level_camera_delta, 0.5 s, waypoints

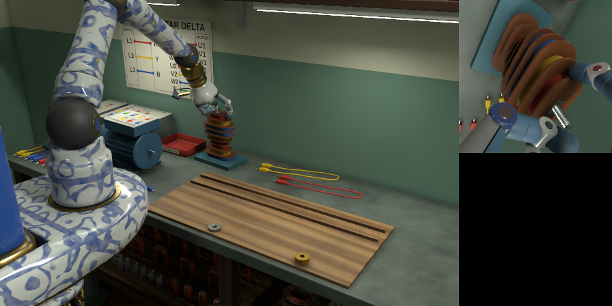R -65 524 1531, 28 89 36, 56 -46 69, 67, tips 0 28 102, 43 21 147, -43 20 147. Base. Camera 693, -1 39 92, 100 3 0

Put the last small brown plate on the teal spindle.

R500500500500500500527t500500499i518511499m482511499 B500500500
